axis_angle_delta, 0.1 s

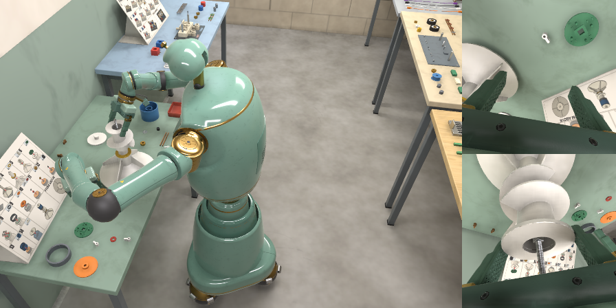R 462 3 985, 32 39 -87, -77 63 0, 90. L 490 268 890, 12 -31 -94, 79 61 -10, 90. Base. Camera -220 1119 1992, 13 -72 -69, -98 -19 0

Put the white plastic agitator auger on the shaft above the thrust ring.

right position: 0.0 0.0 -1.3; gripper: 8.0
left position: 0.8 2.0 -1.6; rotation: 0.68 0.39 0.62 8.1
base: 0.0 0.0 0.0
